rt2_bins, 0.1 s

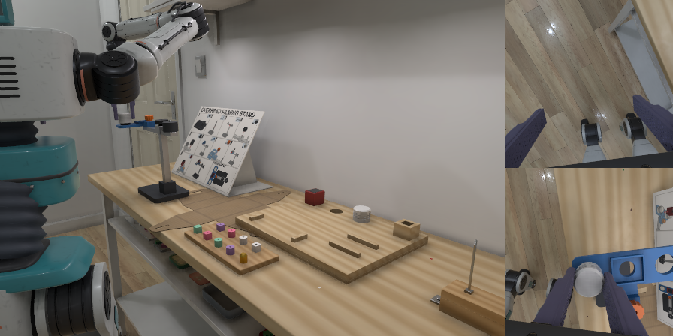R 464 -230 257, 0 -2 -100, 8 -100 2, 40. L 508 92 247, 0 0 -100, 0 -100 0, 128. Base. Camera -816 -291 359, 93 -27 -23, -28 -96 -1

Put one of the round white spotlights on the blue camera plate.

0 128 128 126 128 128 128 194 128 128 128 128 128 128 0 128 128 128
